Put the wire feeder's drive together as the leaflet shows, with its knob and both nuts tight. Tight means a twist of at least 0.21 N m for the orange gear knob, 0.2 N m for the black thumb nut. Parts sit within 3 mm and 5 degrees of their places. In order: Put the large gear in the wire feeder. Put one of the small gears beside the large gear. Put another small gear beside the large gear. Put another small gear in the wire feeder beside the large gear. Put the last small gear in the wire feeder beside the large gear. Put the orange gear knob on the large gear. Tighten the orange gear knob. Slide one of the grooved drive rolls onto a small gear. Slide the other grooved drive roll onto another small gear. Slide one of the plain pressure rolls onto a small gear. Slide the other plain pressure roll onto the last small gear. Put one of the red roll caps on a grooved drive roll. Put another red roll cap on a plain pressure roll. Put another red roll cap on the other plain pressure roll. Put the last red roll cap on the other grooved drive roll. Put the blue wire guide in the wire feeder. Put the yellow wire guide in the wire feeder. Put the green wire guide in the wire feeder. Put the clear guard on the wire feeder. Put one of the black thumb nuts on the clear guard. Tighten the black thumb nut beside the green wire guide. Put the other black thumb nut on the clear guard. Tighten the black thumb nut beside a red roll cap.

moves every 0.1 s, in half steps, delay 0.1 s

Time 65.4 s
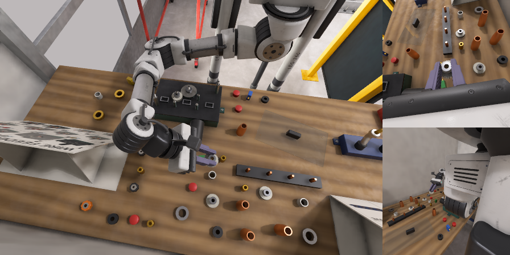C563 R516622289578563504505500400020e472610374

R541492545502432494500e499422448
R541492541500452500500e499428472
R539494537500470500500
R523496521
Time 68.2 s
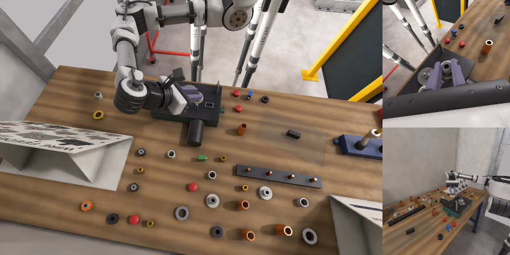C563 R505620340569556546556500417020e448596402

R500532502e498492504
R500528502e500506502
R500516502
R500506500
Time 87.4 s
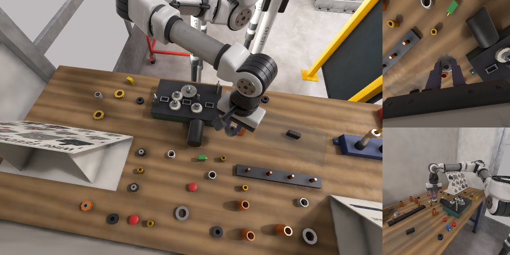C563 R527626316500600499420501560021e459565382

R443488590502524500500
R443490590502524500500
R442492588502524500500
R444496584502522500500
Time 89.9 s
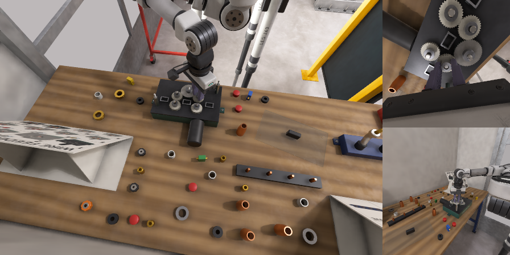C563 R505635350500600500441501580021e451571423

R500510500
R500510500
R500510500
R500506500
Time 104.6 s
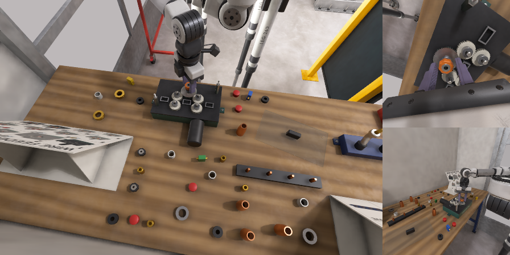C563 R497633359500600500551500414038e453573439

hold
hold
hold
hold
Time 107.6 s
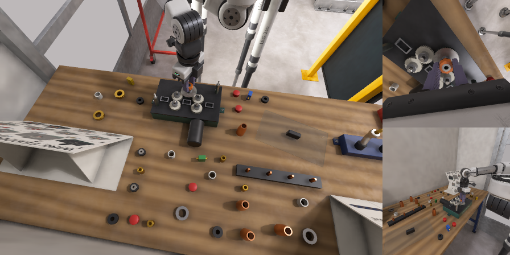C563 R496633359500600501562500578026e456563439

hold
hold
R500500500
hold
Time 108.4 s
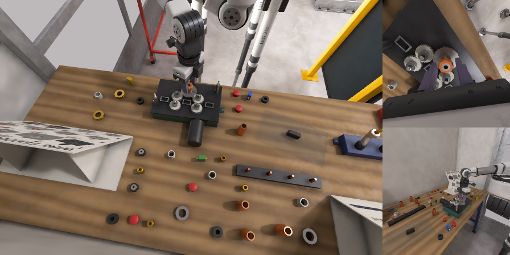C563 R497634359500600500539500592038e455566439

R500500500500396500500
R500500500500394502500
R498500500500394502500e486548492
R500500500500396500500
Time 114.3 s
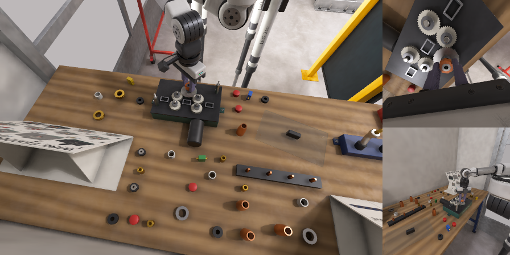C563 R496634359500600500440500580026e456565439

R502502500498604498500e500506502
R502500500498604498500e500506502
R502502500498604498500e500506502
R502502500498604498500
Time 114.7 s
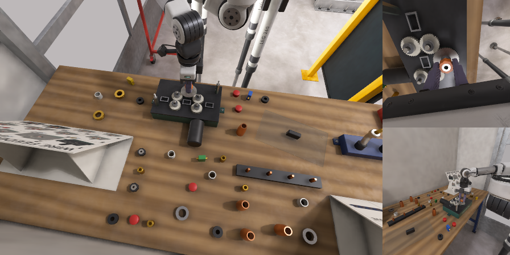C563 R496634359500600500524500597026e456565439

R502502500498598498512e514470506
R502502500498562500500
hold
hold
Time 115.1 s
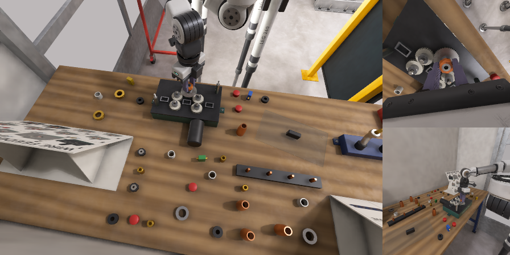C563 R497634359500600500566500576038e458560439

R500500498500500500500
hold
hold
hold
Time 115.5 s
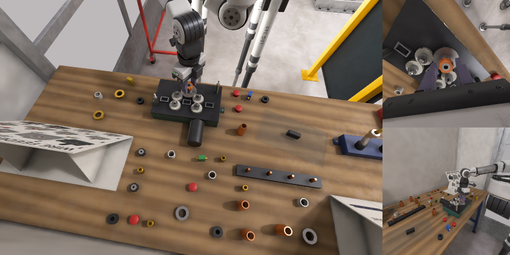C563 R497634359500600500566500575038e458560439

R500500502500456500500
R500500502500412500500
R500500500500396500500e480552499
R500500498500396500500
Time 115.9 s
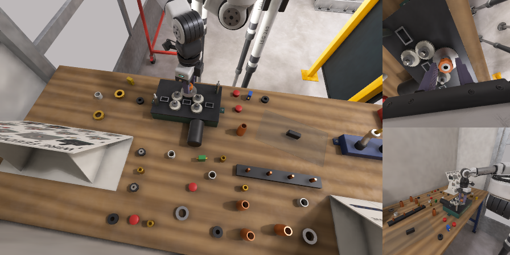C563 R497634359500600500520500598038e455567439

R500500500500396500500
R498500500500396502500
R498500500500396502500
R500500500500396500500
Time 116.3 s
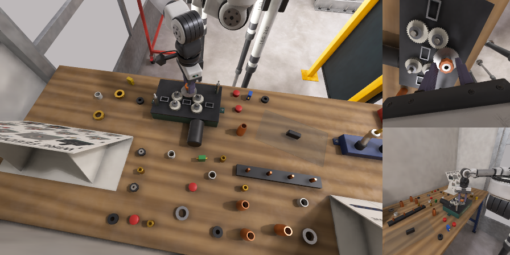C563 R497634359500600500453500588038e453574438

R500500500500396500500
R500500500500394500500
R500500500500394500500
R500500500500396500500
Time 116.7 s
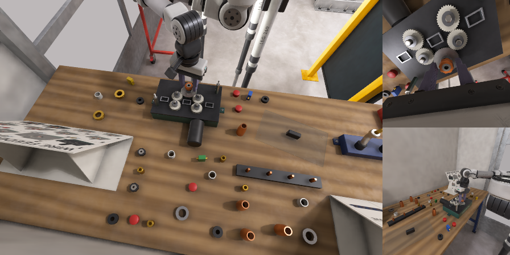C563 R497634359500600500402500519038e450584437

R500500500500396502500
R500500500500396502500e498504498
R500500500500396500500e500498502
R500500502500396500500
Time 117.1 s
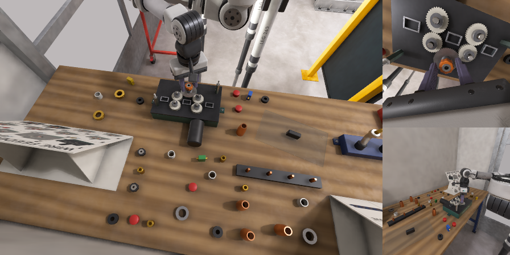C563 R497634359500600500412500453038e450587436

R500502500500396500500e500498502
R500500500500396500500e502488502
R500500500500396502500
R500500500500396500500e500498502
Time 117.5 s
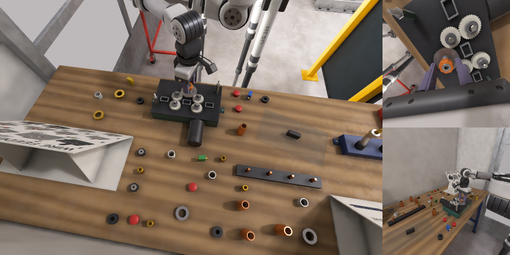C563 R497634359500600500470500405038e450587436

R500500500500394500500e502492502
R500500500500394500500
R500500500500396500500e500498502
R500500500500396502500e500490504
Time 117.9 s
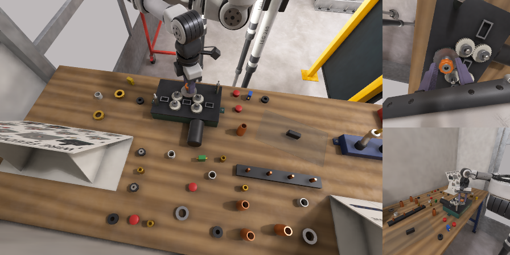C563 R497634359500600500555500417038e450588436

R500500500500396502500
R500500500500396500500e500500502
R500500500500396500500e502490502
R500500500500402502500
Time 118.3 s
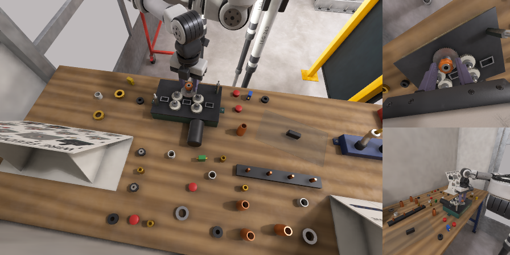C563 R497634359500600500596500470038e450588436

R500500500500438500500
hold
hold
R500500500500500500479
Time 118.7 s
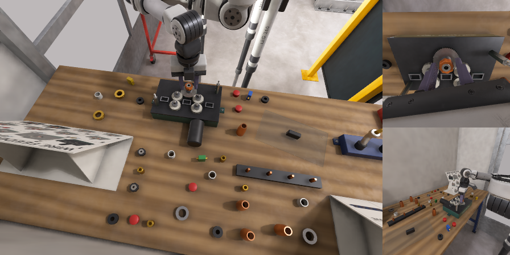C563 R497634359500600500600500507038e450590435

hold
hold
hold
hold
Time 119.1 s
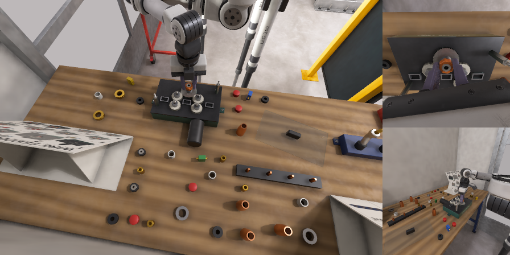C563 R497634359500600500600500507026e450590435

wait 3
R500500500500544500500
R500500500500588500500
R500500500500604500500
R500500500500604500500
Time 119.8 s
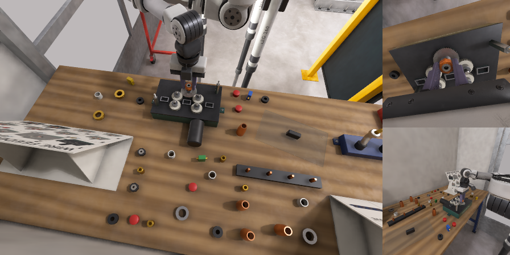C563 R497634359500600500597500476026e450587436

R500500500500604500500
R502500500500604500500e508458508
R502500500500604498500
R502500500500604498500
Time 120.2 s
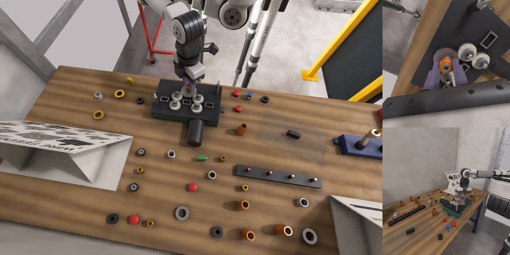C563 R497634359500600500552500414026e452579438

R502500500500604498500
R502500500500606498500
R502500500500606498500
R502500500498604498500
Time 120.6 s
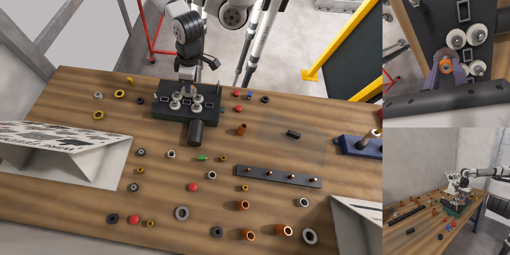C563 R496634359499600500476500403026e454570439

R502500500498604498500e504492504
R502500500498604498500
R502500500498604498500e498510502
R502500500498604498500e500508502
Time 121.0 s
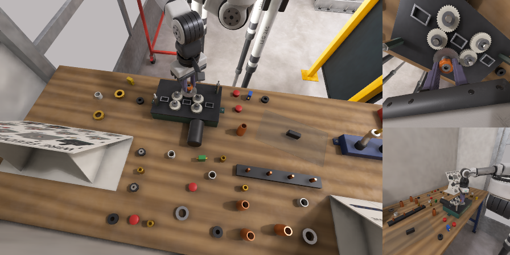C563 R496634359500600500414500448026e456564439

R502500500498604498500e500506504
R502500500498606500500e498506502
R502500500500606500500e500498500
R502500500500604498500e498504500
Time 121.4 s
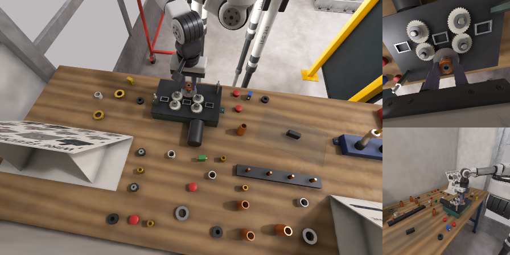C563 R496634359500600500403500524026e456565439

R502500500498604498500e504496502
R502500500498604500500e498506500
R502500500500604498500e500504502
R502500500498604498500e500504502
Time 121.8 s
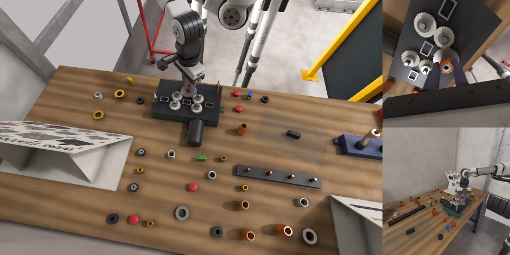C563 R496634359500600500457500590026e456565439

R502500500498604498500e500506502
R502500500498604498500
R502500500498606498500e512478504
R502500500498598498512e502502502
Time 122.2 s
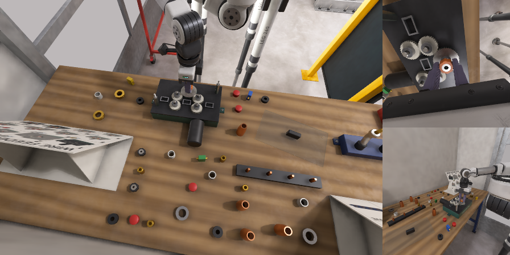C563 R496634359500600500533500594026e457562439

R502500498498560498500e496514500
R502500498498522500500
hold
hold
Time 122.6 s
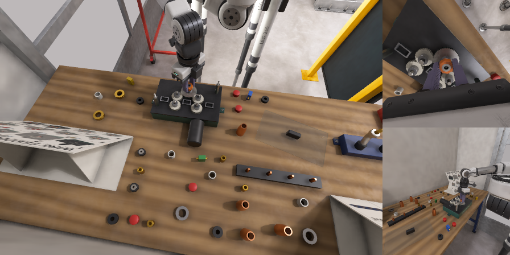C563 R496634359500600501566500575030e457562439

R500500500
hold
hold
R500500500500456500500
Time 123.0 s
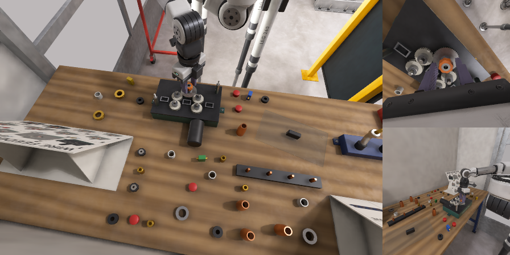C563 R497634359500600500566500576038e457563439

R500500500500412500500
R498500500500396500500e482552497
R498500500500396500500
R500500500500396502500
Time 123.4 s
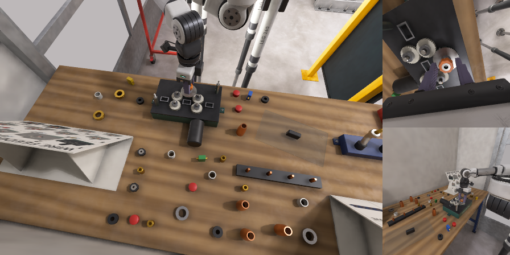C563 R497634359500600500510500599038e453572439

R500500500500396502500
R500500500500396502500
R500500500500396500500
R500500502500396500500
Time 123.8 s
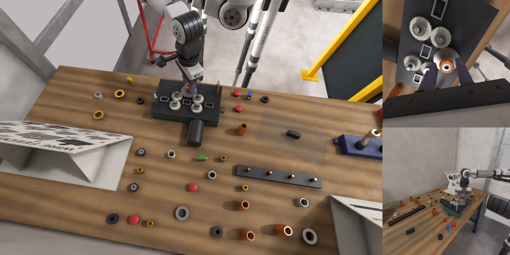C563 R497634359500600500437500578038e451580438

R500500500500396502500
R500500500500396502500e494540486
R500502500500396500500
R500502500500396500500e500504500
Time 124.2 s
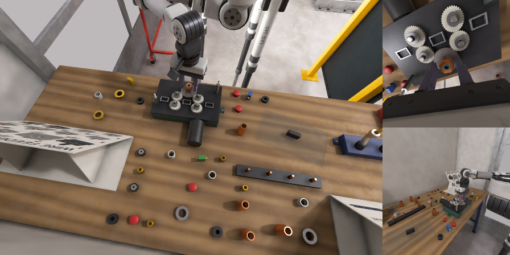C563 R497634359500600500401500510038e450589436

R500500500500394502500e500490502
R500498502500394502500
R500500500500396500500e502494500
R500502500500396500500e502488504
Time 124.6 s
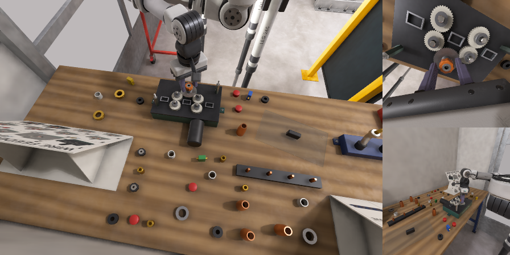C563 R497634359500600500423500437038e450588436

R500500500500396502500
R500500500500396500500e500500502
R500500500500396500500e502492502
R500500500500396502500
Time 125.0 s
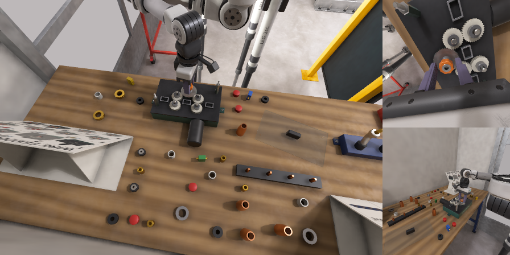C563 R497634359500600500490500401038e450587436

R500500500500394502500e500496500
R500500500502394500500e500488502
R500500500500404500500
R500500500500440500500
